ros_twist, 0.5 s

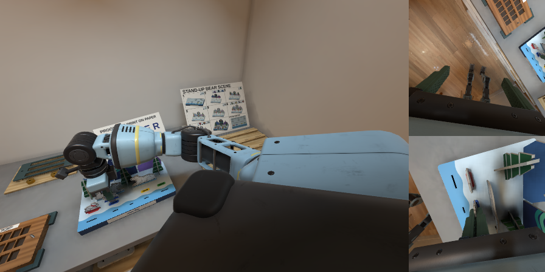R 556 -229 69, 0 1 -100, 82 -58 -1, 2. L 493 125 331, 0 0 -100, 0 -100 0, 110. Base. Head -63 34. Camera 116 -79 541, 37 -74 -56, -89 -45 0

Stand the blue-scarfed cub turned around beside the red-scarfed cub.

right_twist: {linear: {x: 0.001, y: -0.002, z: -0.024}, angular: {x: 0.01, y: -0.02, z: 0.00}}
right_gripper: {position: 0.000}
left_twist: {linear: {x: 0.000, y: 0.000, z: 0.000}, angular: {x: 0.00, y: 0.00, z: 0.00}}
left_gripper: {position: 0.110}
cmd_vel: {linear: {x: 0.000, y: 0.000}, angular: {z: 0.000}}
head: {pan: 0.00, tilt: 0.00}
